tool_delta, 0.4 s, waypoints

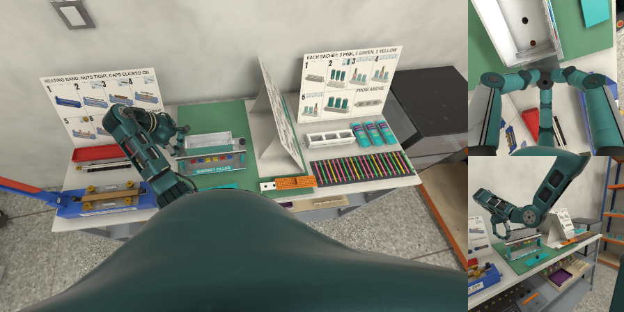R -212 661 384, 16 99 -4, -64 8 -77, 18, tips 0 -18 150, 14 8 150, -15 8 150. Base. Head -7 62. Camera 824, 0 88 47, 100 0 0

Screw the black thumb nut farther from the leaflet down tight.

R498500500504498476502t500499500i501500500m499501500 B500500500
